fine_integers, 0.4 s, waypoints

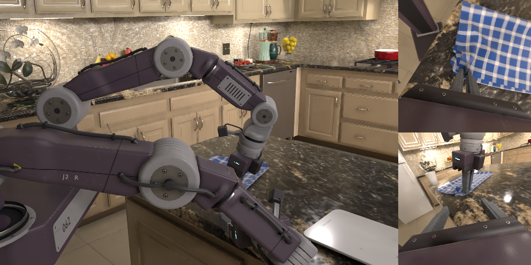R 483 107 33, -23 94 -26, 97 24 0, 88. L 462 252 18, -30 16 -94, 48 88 0, 9. Camera 410 -694 480, -3 96 -28, 100 2 -3
48251,10704,3309,-11937,-15217,-9157,8826,46198,25163,1783,-6851,-27108,-1225,931

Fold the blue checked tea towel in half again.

48309,10780,3288,-11964,-15187,-9167,8826,46458,25685,1507,-6901,-27092,-1183,431
